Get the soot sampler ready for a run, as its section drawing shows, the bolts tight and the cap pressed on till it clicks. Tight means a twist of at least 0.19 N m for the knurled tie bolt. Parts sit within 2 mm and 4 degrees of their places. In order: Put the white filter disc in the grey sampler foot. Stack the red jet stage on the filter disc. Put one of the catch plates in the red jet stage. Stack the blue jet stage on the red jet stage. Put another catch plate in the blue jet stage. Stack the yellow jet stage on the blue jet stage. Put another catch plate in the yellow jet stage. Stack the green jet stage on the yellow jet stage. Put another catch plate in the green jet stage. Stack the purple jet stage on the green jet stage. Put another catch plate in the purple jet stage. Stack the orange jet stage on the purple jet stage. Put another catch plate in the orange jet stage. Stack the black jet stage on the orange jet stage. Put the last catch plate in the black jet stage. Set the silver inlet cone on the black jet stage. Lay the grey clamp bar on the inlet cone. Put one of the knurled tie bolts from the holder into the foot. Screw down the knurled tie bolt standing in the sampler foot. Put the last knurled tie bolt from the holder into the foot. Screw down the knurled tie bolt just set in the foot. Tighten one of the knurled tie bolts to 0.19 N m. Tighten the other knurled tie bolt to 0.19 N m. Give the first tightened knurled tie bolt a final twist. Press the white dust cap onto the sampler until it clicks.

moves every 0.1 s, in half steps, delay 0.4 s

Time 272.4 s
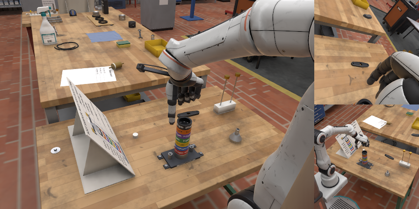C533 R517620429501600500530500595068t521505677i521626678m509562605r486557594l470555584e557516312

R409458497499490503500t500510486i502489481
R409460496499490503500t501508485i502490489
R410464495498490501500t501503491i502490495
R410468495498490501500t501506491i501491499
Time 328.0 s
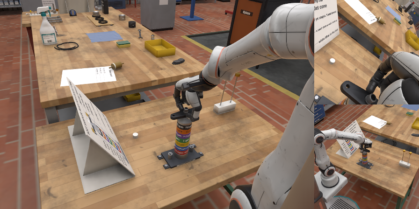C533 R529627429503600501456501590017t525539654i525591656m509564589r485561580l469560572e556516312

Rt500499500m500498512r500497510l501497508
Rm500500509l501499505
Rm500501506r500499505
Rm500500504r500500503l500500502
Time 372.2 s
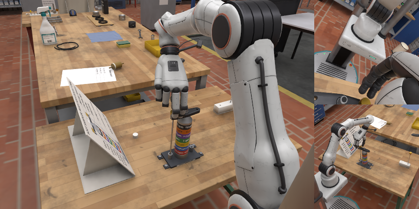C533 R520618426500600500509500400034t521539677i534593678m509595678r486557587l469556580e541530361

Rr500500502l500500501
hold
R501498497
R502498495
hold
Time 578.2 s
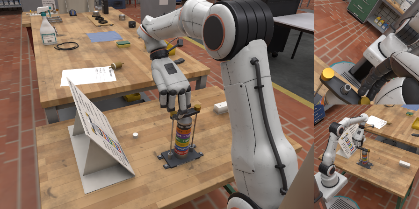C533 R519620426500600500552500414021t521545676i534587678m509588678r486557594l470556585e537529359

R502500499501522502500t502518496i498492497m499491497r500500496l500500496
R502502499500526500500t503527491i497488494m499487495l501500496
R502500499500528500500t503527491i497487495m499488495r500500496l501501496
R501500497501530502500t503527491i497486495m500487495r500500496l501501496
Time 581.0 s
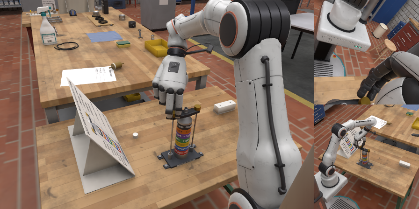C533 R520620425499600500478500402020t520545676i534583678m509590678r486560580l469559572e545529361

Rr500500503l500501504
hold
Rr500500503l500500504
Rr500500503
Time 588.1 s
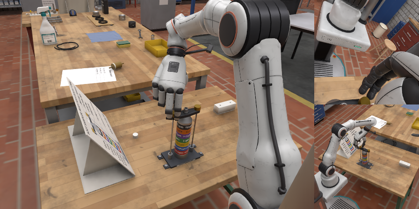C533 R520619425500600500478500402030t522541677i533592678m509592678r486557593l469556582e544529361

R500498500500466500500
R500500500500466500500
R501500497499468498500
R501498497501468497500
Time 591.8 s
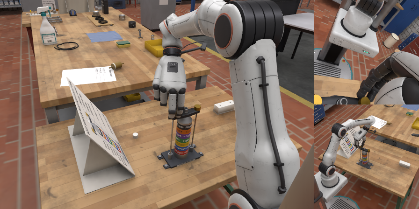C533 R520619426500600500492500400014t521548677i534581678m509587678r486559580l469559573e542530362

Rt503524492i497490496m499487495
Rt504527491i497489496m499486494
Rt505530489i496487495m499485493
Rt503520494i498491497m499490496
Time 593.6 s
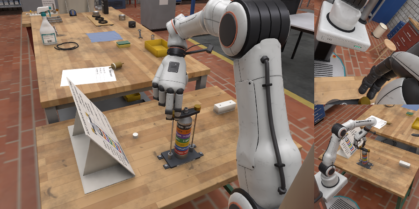C533 R520620425500600500478500402033t521539677i534592678m509593678r486558587l469557580e544529361

R501498497500498500500r500500503
R501498497500492500500r500500503
R502500499500484500500
R502500499500474500500
R500500500500468500500
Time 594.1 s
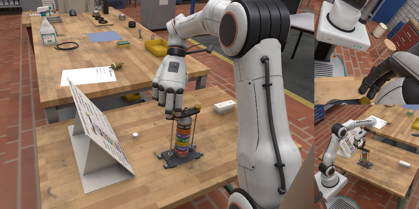C533 R520620425500600500478500402030t521541677i534592678m509592678r486557591l470556584e544529361

R500498500500466500500
R500498500500466500500
R499500498501468497500
R501500497501468497500
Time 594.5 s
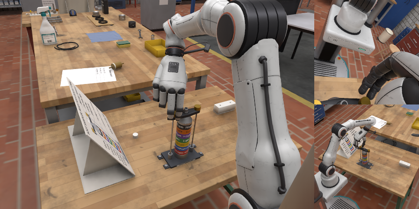C533 R520620425499600500490500401030t521541677i534592678m509592678r486557594l470556585e543529362

R501500497500466500500
R502498499500466500500
R502498499499466498500
R500498500501468497500
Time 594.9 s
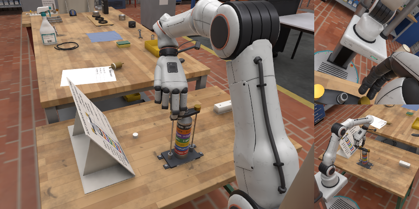C533 R519620426499600500515500401030t521541677i534592678m509592678r486557594l470556585e540530362

R501498497502476499500
R501498497500484500500
hold
R502500499
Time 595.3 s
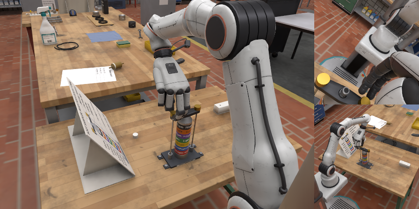C533 R519620426499600500540500408030t521541677i534592678m509592678r486557594l470556585e538530360

hold
hold
hold
hold
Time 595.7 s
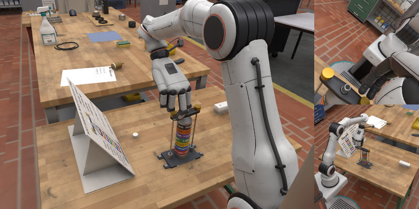C533 R519620426499600500552500414030t521541677i534592678m509592678r486557594l470556585e537529359

hold
R504498498
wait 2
Rt500503500i500498500m500498500
Rt500506500i500494500m500494500
Rt500506500
Rt500506500i500494500m500494500
Rt500501500i500494500m500498500
Rt500500499i500494499m500499499
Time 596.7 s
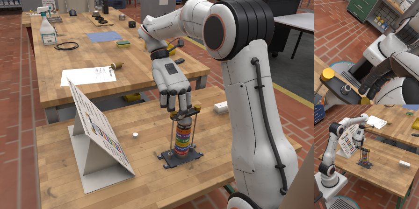C533 R519620426499600500552500414028t521542677i534591678m509591678r486557594l470556585e537529359

Ri500493499
R502500499500504500500i500496499
R502500499500510500500t501512497i499495498m500495498r500500499l500500499
R503500501500516500500t502522494i498491496m500490496r500500496l500500496
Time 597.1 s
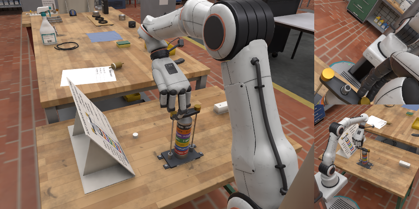C533 R519619426500600500551500414019t521545678i534584679m509587679r486557594l470556585e537529359

R502500499501524502500t503532490i497486495m499486495l501500496
R504498498501528502500i497486495m499486494r500500496l501501496
R504498498500528500500t504529490r500500496l501501496
R503498496500530500500m499485494r500500496
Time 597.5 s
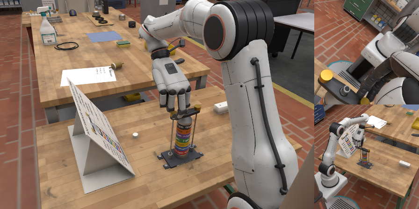C533 R519620426500600499547499412017t521545677i534582678m509586678r486557593l470556584e537529360

R503498496501530502500r500501496l500501497
R503498496501528502500i497489496r500501496l500501497
R501498497501528502500t504524492i498491497m500487495r500501496l500501497
R501498497501528502500t504523493i498493497m500488495r500501496l500501497
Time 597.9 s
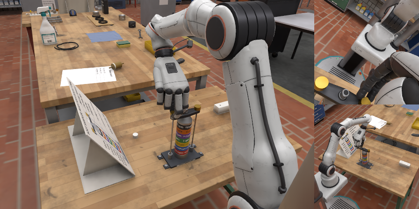C533 R520620426500600499528499404014t520547677i534579677m509586678r486557588l470557579e538530362

R501500497501530502500t503520493m500489495r499501497l500501497
R501500497500530500500i498493497r499501497
R502498499500528500500t503521493m500488495r499502498l500501499
R502498499501524502500t503520494
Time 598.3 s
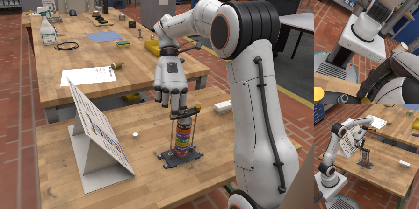C533 R520620426500600500506500400014t520547677i534579678m508586678r486558583l470558575e541530362

R501498497503518501500r500502499
R501498497503510501500t503521494
R502498499501504502500
Rt503524492i498491497m499486494
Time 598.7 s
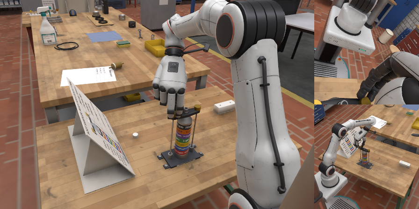C533 R520620425500600499485499401014t520548676i534580677m508587678r486560580l469559572e543530362

Rt504527491i498490497m499485494
Rt504525492
Rt502512497i499496499m500493498
Rt500499500i500501500m501500500
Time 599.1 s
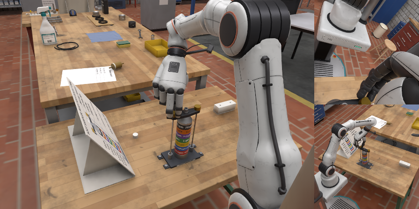C533 R520620425500600500478500402014t520548677i534580677m509587678r486561579l469560572e545529361

Rt500499500i500502500m501501500
Rt500498500m500502500
Rt500498500i500502500m500502500
Rt500496500i500504500m500503500
Rt501494500i500511500m500506500r500498506l501497504
Rt501496500i500512500m500504500r500498505l500498504
Ri499507500m500501500r500497510l501497508
Ri499501500m500498499l500499504
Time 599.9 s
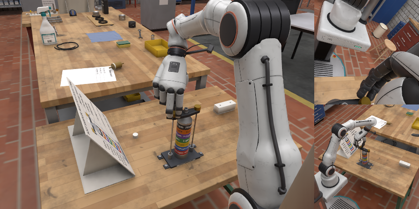C533 R520620425499600500478500402019t520545677i534582678m509590678r486561579l469560572e545529361

Rr500500505
Ri500499500r500500503l500500502
Rt500501500r500500503
Rl501500502
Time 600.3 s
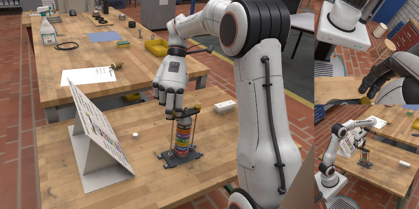C533 R520620425499600500478500402032t521540677i534594678m509594678r486558585l469557577e545529361

Rr500500502l501500502
R501500497500496500500l501500502
R501500497500488500500l500500502
R502498499500478500500l500499502
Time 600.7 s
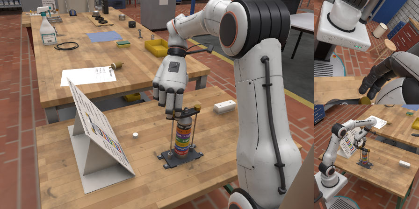C533 R520620425499600500478500402030t521541677i533592678m509592678r486557593l469556582e545529361

R502498499500472500500
R499500498500468500500
R500500500501466497500
R502498499501466497500
R501498497500466500500
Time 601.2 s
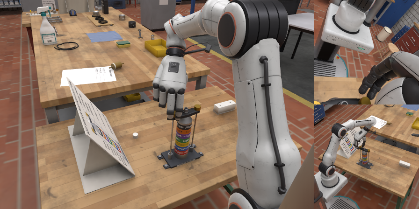C533 R520620426499600500487500401030t521541677i534592678m509592678r486557594l470556584e544529362

R501498497500466500500
R500500500499468498500
R500500500499468498500
R499500498499466498500
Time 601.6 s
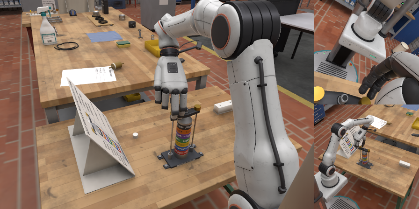C533 R520620426499600500512500401030t521541677i534592678m509592678r486557594l470555585e541530362

R501498497502472499500
R501498497502480499500
R502498499500488500500
hold
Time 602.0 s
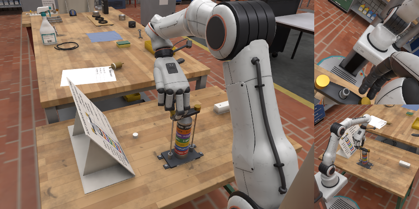C533 R519620426499600500537500407030t521541677i534592678m509592678r486557594l470555585e538530361

hold
Rt500502500
Rt500505500i500496500m500496500
Rt500505500
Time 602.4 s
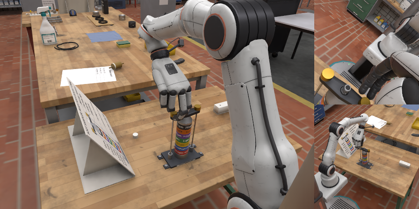C533 R519620426499600500552500414030t521541677i534592678m509592678r486557594l470555585e537529359

Rt500505500i500496500m500496500
Rt500502500i500496500m500496500
Rt500500499i500496500m500496500
Ri500496500m500501500
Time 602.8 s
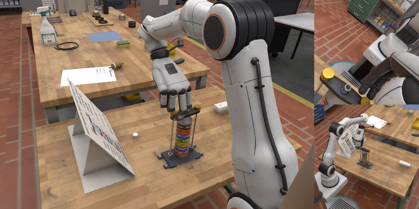C533 R519620426499600500552500414025t521544677i534590678m509590678r486557594l470555585e537529359

R504498498500504500500i500495500
R502498499500510500500i500495500
R502500499500518500500t500499500i500495500
R504500498500524500500t500502500i500498499m500499500
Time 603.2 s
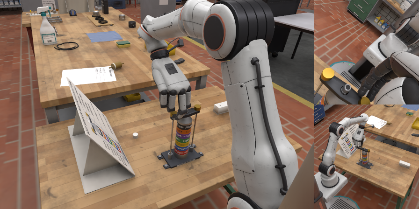C533 R519620426499600500552500414020t521545677i534586678m509587678r486557594l470555585e537529359

R504500498500528500500t501513497i499494498m500494498r500500497l501501497
R502500499501530502500t502523493i498491496m500489496r500500496l501501496
R501500497501530502500t503527491i497488496m500488495r500500496
R503498496501528502500i497489495r500500496l501501496
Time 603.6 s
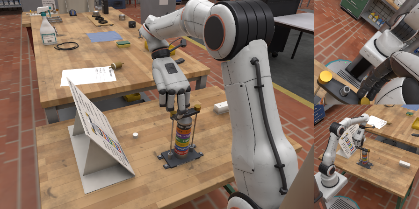C533 R519619426500600500543500410020t521544676i534582678m509589678r486557594l470555585e537530360

R501498497501528502500t504526492i497489496m499486495r500500496
R500498496501530502500t505526491i498489496r500500496l501501497
R500498496501530502500t505525491r500501496l500501497
R500498496501528502500t504523492i498490496r500501496l500500497
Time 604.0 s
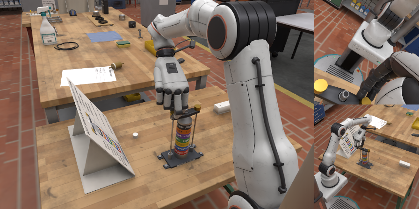C533 R520620426500600500522500402014t520548676i533579677m509587677r486557590l470556581e539530362

R501498497501528502500t505525491i498490496m499486494r500501496l500500497
R499498498500530500500r499501496l500501497
R499498498500526500500
R499498498501518502500t504522492i497492497m499487494r499502498l500501498
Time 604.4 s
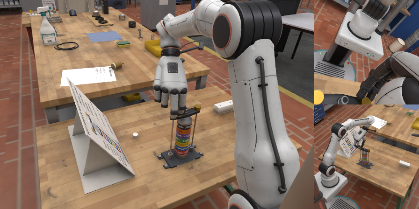C533 R520620426500600500501500400013t520548676i534578677m509587678r486558585l470558577e542530362

R501498497501510502500t504524492i497491497m499485494l500501499
Rt505525491r500502499
Ri498490496r500502499
hold
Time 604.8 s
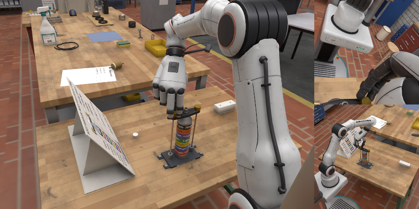C533 R521620425501600500481500402012t520549676i534577677m509588678r486559581l469558573e544529362

Rt505523492i498492496m500486494
Rt502510497i499496499m500494498r500499500
Rt500499500i500501500m499500500
Ri500501500m500501500
Rt500499500i500502500m500502500
Rt500498500i500503500m500502500
Rt500496500i499504500m500504500
Rt500494500i500512500m500505500r500498506l501497504
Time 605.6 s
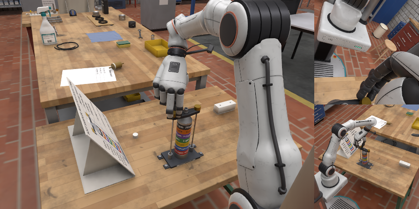C533 R521620425500600500478500402015t520547676i534578677m508589678r486560580l469559572e545529361

R499498498t501496501i500513501m501503500r500498505l501496505
Rm501499500r500498510l500499506
Ri500502501l500499504
Rt501500500r500499506
Rr500500503l500500502
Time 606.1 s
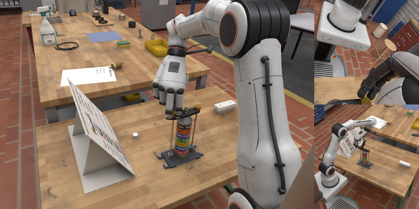C533 R520620425500600500478500402024t520543676i533584677m508593678r486559581l469559573e544529361

Rr500500503l501500502
Rl501500502
Rl501500502
R501500497500496500500l500500503
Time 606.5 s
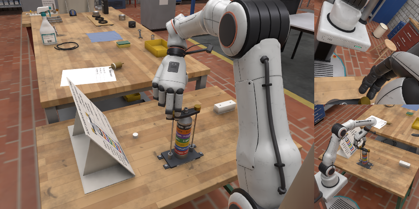C533 R520620425500600500478500402030t521541677i534593678m509592678r486557591l469556580e544529361

R502498499500488500500
R502498499500478500500
R502498499500472500500
R501500497500468500500
R501500497500466500500
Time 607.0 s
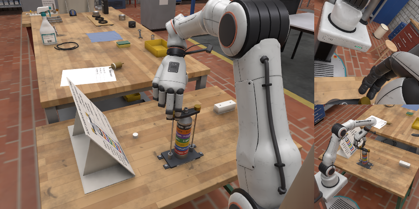C533 R520620425500600500481500402030t521541677i534592678m509592678r486557594l470556584e544529361

R499500498500466500500
R500498500499466498500
R502498499499466498500
R500500500502468499500
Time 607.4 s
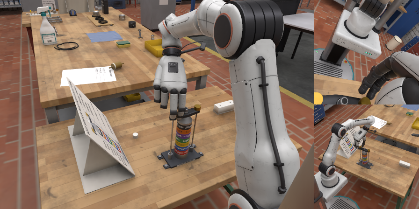C533 R520620426499600500502500400030t521541677i534592678m509592678r486557594l469556584e542530362

R501498497502468499500
R499498498500466500500
R500498500499472498500
R502500499499480498500
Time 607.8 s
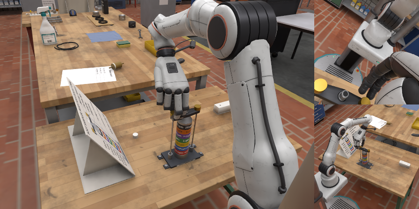C533 R520620426499600500528500404030t521541677i534592678m509592678r486557594l469556584e539530362

R502500499500488500500
hold
hold
Rt500501500i500498500m500499500
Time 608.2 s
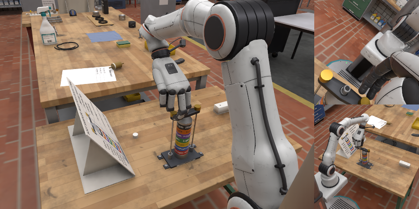C533 R519620426500600500549500413030t521541677i534592678m509592678r486557594l469556584e537529360

Rt500505500i500494500m500495500
Rm500495500
Rt500505500i500494500m500495500
Rt500505500i500494500m500498500
Rt500499500i500493500m500500499
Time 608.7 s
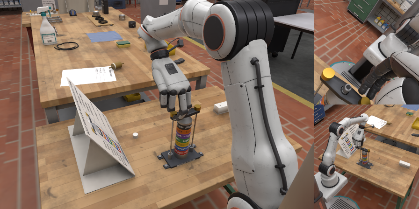C533 R519620426499600500552500415029t521541677i534591678m509592678r486557594l469556584e537529359

Ri500493499
R502500499500504500500t500500499i500492499
R502500499500510500500t501511498i499494498m500496499r500500499l501500499
R502500499502516499500t502522494i497490496m499491497r500500496l501500496
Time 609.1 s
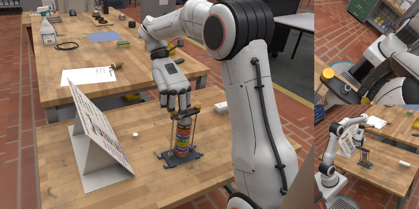C533 R519620426499600500552500414019t521545677i534585679m509588678r486557594l469556584e537529359

R503500501501522502500t503531490i496485494m499487495
R504500498501526502500t504530490i497485494m499487495r500500496l501501496
R504500498501526502500i497485494r500500496l501501496
R503500496501526502500t505529490r500500496
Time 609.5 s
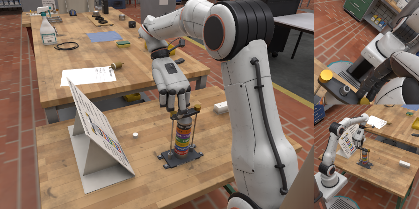C533 R519619426500600499547499412017t521545677i535582679m509587677r486557593l470556584e537530360

R503500496501528502500i497487495r500501496l500501497
R501500497500528500500r500501496l500501497
R501500497500526500500
R503500496501526502500r499501496l500501497
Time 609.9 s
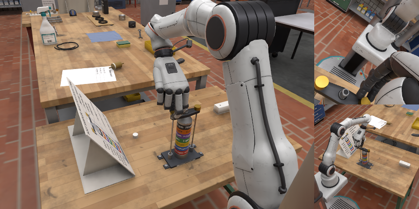C533 R519619426500600500530500404014t520548677i534580678m508586677r486557588l470557578e538530361

R503500496501528502500
R501500497501528502500
R501500497500526500500i497489496m500486494r500502498l500501499
R501500497500522500500
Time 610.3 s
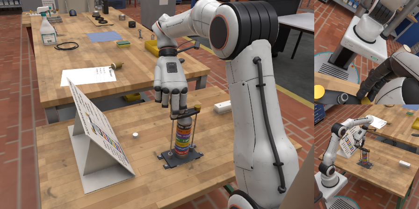C533 R520620426500600500510500400013t519548676i534579678m508587677r486558583l470558575e540530362

R501500497501518502500
R501500497501512502500
Rt508529490i497490496m499485494r499501499
hold
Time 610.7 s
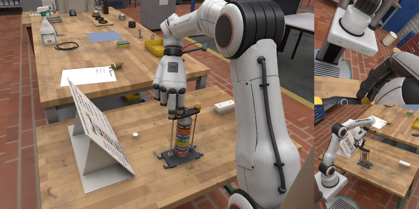C533 R520620426500600500490500400013t519548676i534579678m509587677r486559580l469559573e543530362

hold
Rt505519494i498493497m499490496
Rt500504499i500498499m500498499
Rt499499500i500500499m500501500
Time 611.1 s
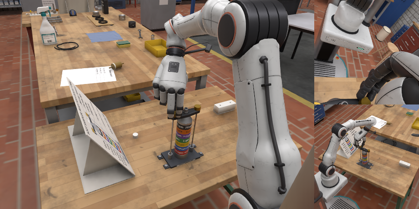C533 R520620425500600500483500401013t519548676i534579678m509587677r486560580l469560573e544529362

Rt499499500i500501500m501502500
Rt500498500i500502500m500502500
Rt500498500i500502500m500502500
Rt501494500i500510500m500506500r500499502l500499502
R502498499t502495500i500512500r501495505l501497507
Rt502497500i499511501m500503501r500498509l500498505
